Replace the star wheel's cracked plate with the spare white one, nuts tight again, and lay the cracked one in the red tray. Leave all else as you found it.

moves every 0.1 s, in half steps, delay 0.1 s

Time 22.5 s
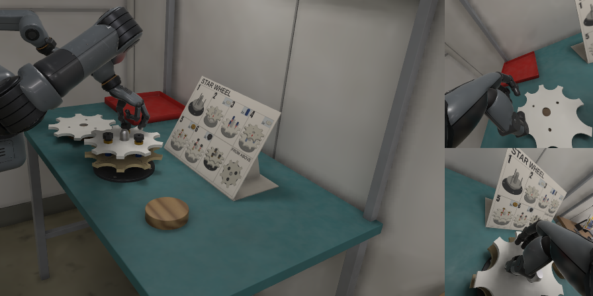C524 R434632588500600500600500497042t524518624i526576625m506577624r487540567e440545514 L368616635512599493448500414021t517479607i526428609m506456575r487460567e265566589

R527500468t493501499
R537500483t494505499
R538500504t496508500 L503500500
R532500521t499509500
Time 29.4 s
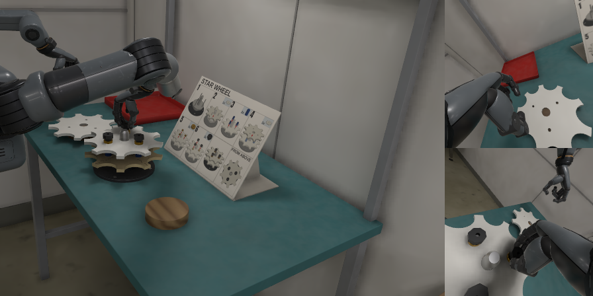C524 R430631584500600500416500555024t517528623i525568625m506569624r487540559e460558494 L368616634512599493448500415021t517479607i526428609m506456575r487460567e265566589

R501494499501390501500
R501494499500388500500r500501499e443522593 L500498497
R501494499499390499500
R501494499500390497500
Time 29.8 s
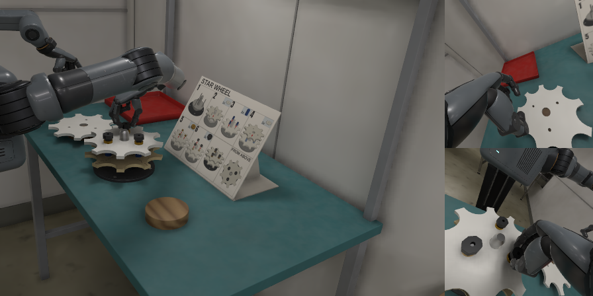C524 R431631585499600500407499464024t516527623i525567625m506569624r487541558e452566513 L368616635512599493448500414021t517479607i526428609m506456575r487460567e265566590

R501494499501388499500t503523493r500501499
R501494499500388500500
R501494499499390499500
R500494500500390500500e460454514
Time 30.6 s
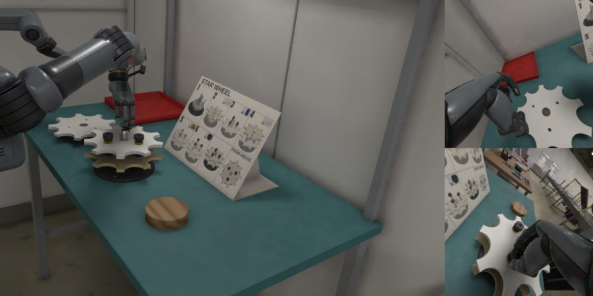C524 R431631585500600500545500411024t516526623i525566625m506568624r486543556e433557527 L368616635512599493448500415021t517479607i526428609m506456575r487460567e265566590

R500500497500434500500
R500502497500464500500
R501502499
R501502499499500501500
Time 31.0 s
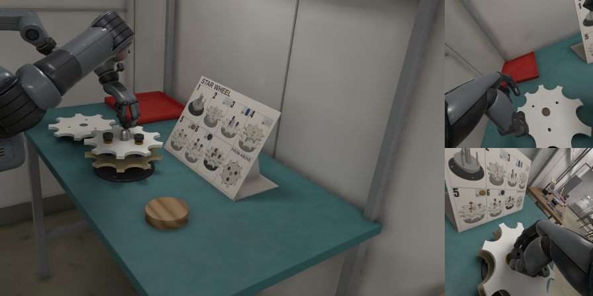C524 R430630585500600500583500445024t517526623i525566625m506567624r486543556e434549522 L368616634512599493448500415021t517479607i526428609m506456575r487460567e265566590

hold
hold
R500486497
R506468494500504500500
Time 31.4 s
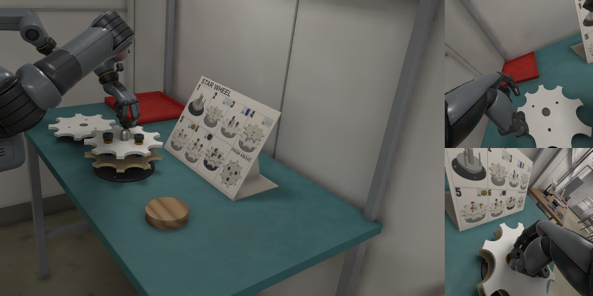C524 R430630585500600500584500445024t517526623i525566625m506567624r486543556e434549522 L368616634512599493448500415021t517479607i526428609m506456575r487460567e265566590

R526458483500512500500
R550462471500520500500
R582480452500534500500e536488459
R606502437500544500500e546500455
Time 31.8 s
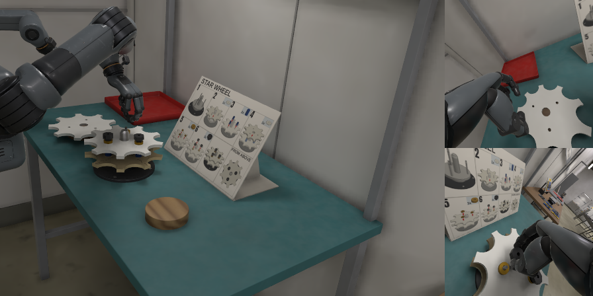C524 R436622582500600500579500439024t517526623i525566625m506567624r486543556e436545518 L368616634512599493448500415021t517479607i526428609m506456575r487460567e265566590

R618514431500548500500e551510452
R618518431500548500500
R616522430500548500500
R612532434499546499500
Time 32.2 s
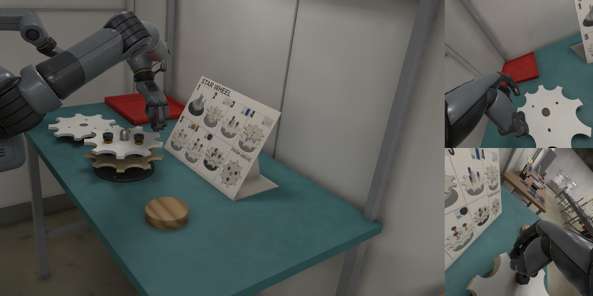C524 R461624568500600500553500415024t517526623i525566625m506567624r486543556e447547507 L369616634512599493448500415021t517479607i526428609m506456575r487460567e265566590

R595562445499540499500
R570594459500528500500
R538612476500516500500
R514610492
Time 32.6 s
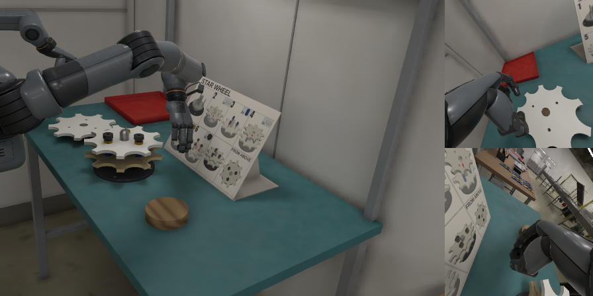C524 R480635557500600500528500404024t517526623i525566625m506567624r486543556e456557503 L368616634512599493448500415021t517479607i526428609m506456575r487460567e265566590

R501588499e501544521 L497500500
R497562500
R497540500
R500528497 L501500499
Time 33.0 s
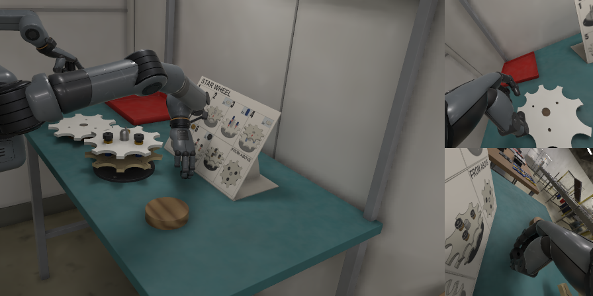C524 R483656555499600499524500403024t517526623i525566625m506567624r486543556e457568507 L368616634512599493448500415021t517479607i526428609m506456575r487460567e265566589

R501514499
hold
hold
R500504500
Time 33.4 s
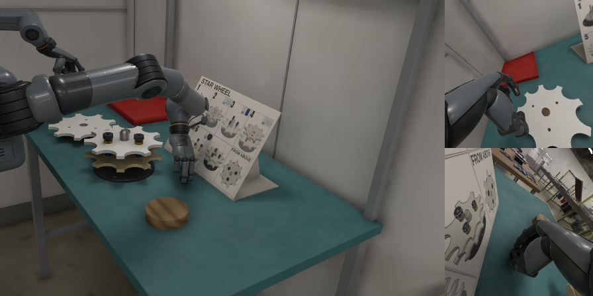C524 R483661555500600500524500403024t516526623i525566625m506567624r486543556e457570507 L368616634512599493448500415021t517479607i526428609m506456575r487460567e265566590

Rt503519494i499490497m500492497
R500502500t501507499i500497499m500497499
Rt500499500i500501500m500501500
R500500500t500499500i500501500m500501500
R500498500t500498500i500501500m500502500
Rt500498500i500502500m500502500
R500494500t500495500i501507500m500505500r500499502
R500476500t500494500i501507500m500506500r500499505
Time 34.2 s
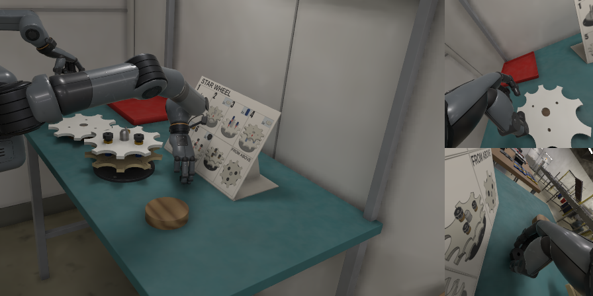C524 R483661555500600500524500403029t516523623i525568625m506570624r486543556e457570507 L369616634512599493448500415021t517479607i526428609m506456575r487460567e265566590

R500454500t500496500m500504500r500499505
R497424500500502500500r500499506
R494400500500506500500r500499505
R477386503500524500500r500499504
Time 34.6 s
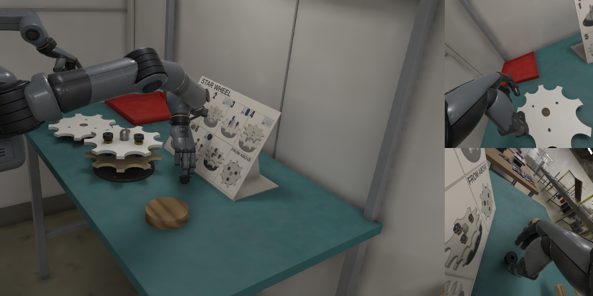C524 R483654555500600500524500403041t516518623i526575625m506576624r487541561e457564505 L369616634512599493448500415021t517479607i526428609m506456575r487460567e265566590

R455394505499548499500
R432422511499574499500r500500501e490482501
R415452514499594501500r500500501e497496500
R407472514499602501500
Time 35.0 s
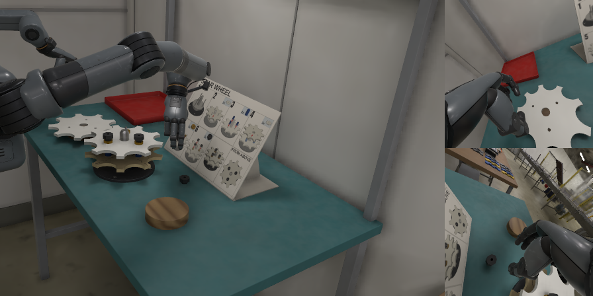C524 R474629556501600501490501401041t516518623i526576625m506576624r487540566e455556502 L368616634512599493448500415021t517479607i526428609m506456575r487460567e265566590

R405482512499604501500
R407486511501604501500
R404486511501604501500e517482441
R405486512500604503500e513474434
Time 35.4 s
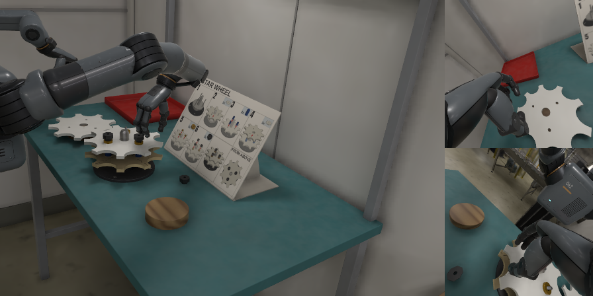C524 R456625559501600500430501428041t516518623i526576625m506576624r487540567e458555496 L369616634512599493448500415021t517479607i526428609m506456575r487460567e265566590

R404486514500606503500e509470427
R404490514501604501500e503470421
R407500511501602501500e496470428
R424520508500584503500
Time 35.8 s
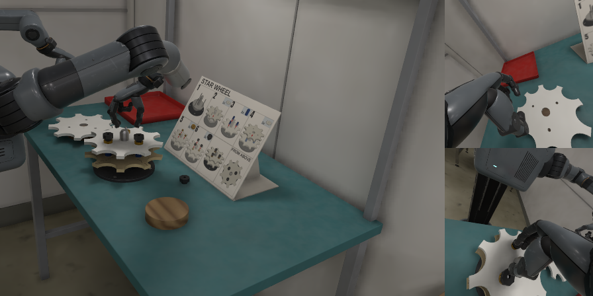C524 R433621562502600499400502507041t516518623i526576625m506576624r487540567e459548482 L369616634512599493448500415021t517479607i526428609m506456575r487460567e265566590

R445538507503562503500
R469544505503534503500 L499500501
R489540503501512501500
R500524500
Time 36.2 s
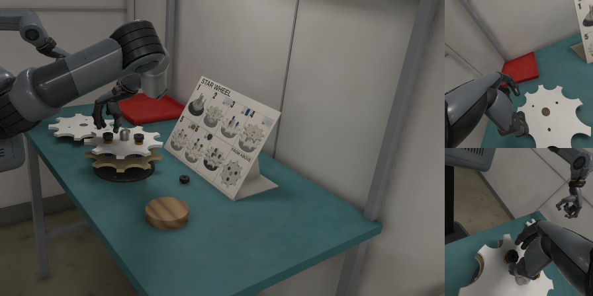C524 R421628563500600500414500551041t516518623i526576625m506576624r487540567e459546475 L368616634512599493448500415021t517479607i526428609m506456575r487460567e265566589

R501508499 L503500500
hold
hold
hold
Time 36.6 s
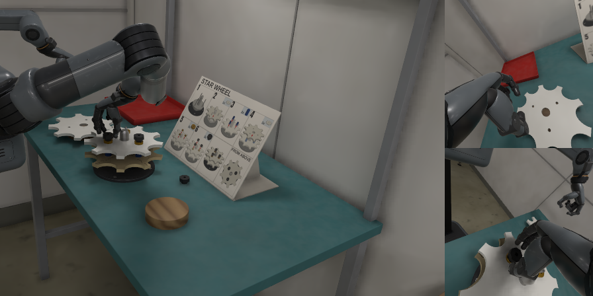C524 R421631563500600500415500552041t516518623i526576625m506576624r487540567e459547476 L369616634512599493448500415021t517479607i526428609m506456575r487460567e265566590

hold
hold
R499508499500496500500t501505500i499494500m500495500
R499514499500494500500t501511500i499488500m500489500
R500512500500492500500t500512500i499487500m500488500
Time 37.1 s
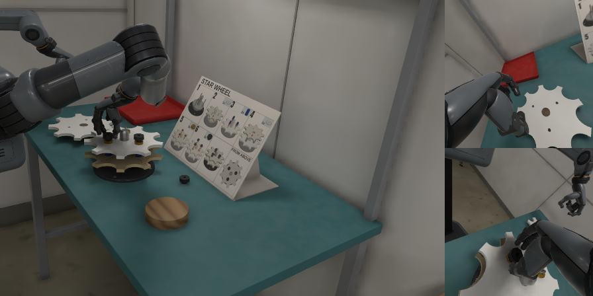C524 R420632563500600500414500550036t517520623i526573625m506573624r487540567e460547476 L369616634512599493448500415021t517479607i526428609m506456575r487460567e265566590

R500506500500492500500t500509500i499494499m500495500
R503504500500492500500t500503499m500499499
R503504500500488500500t501514496i500493497m500495497r500500497
R503504500500462500500t502523492i499488496m500490495
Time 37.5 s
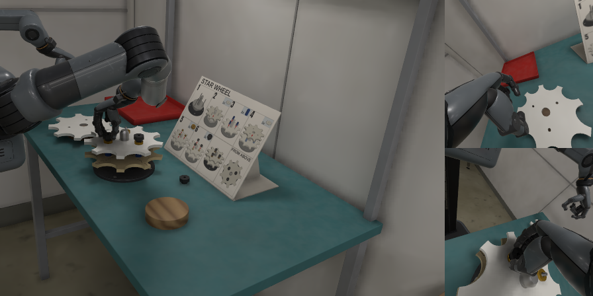C524 R420632563500600500411500545026t517525624i525567625m506568625r487540567e460549478 L368616634512599493448500415021t517479607i526428609m506456575r487460567e265566590

R503504500500432500500t502524492i499487496m500489496r500500497 L500500500
R503502500499410501500t501524492i499486496m500487496r500500497
R501502501499394501500r500500497e481518589
R501502501500386500500r500500497 L499500501
